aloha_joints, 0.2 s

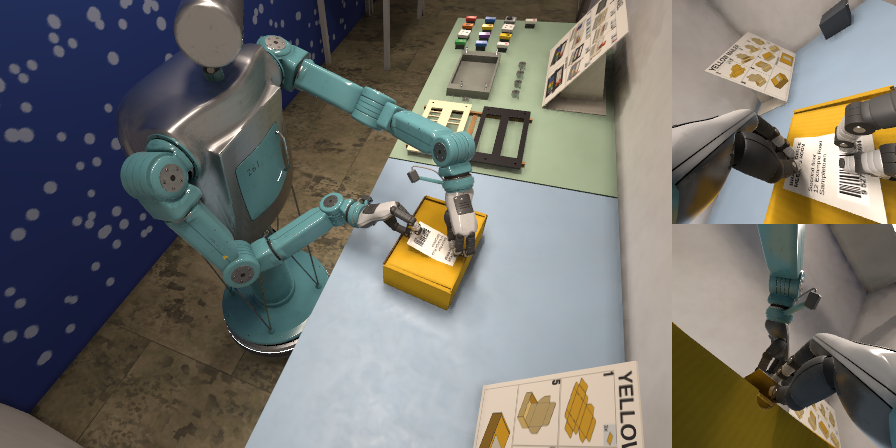R joints 22 0 -49 96 92 59 -97, 565 -28 881, 90 -14 -42, 41 -9 91, 7, tips 16 34 124, 21 54 127, 5 58 125. L joints 79 1 -52 51 61 -63 -20, 658 -37 873, 3 -4 -100, -56 83 -5, 6, tips 19 -36 125, 21 -57 125, 4 -57 125. Torso joints 227. Base. Camera 688 -598 1590, -33 57 -75, 91 39 -11
[1.379, 0.011, -0.911, 0.890, 1.069, -1.106, -0.343, 0.07, 0.019, -0.036, 0.125, 0.021, -0.057, 0.125, 0.004, -0.057, 0.125, 0.392, 0.000, -0.863, 1.677, 1.611, 1.032, -1.687, 0.07, 0.016, 0.034, 0.124, 0.021, 0.054, 0.127, 0.005, 0.058, 0.125, 0.227, 0.000, 0.000, 0.000]

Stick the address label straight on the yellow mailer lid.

[1.372, 0.012, -0.912, 0.886, 1.068, -1.098, -0.350, 0.08, 0.015, -0.035, 0.125, 0.021, -0.057, 0.125, 0.004, -0.057, 0.125, 0.380, 0.009, -0.882, 1.704, 1.611, 1.051, -1.699, 0.06, 0.017, 0.036, 0.124, 0.022, 0.058, 0.127, 0.005, 0.058, 0.125, 0.227, 0.000, 0.000, 0.000]
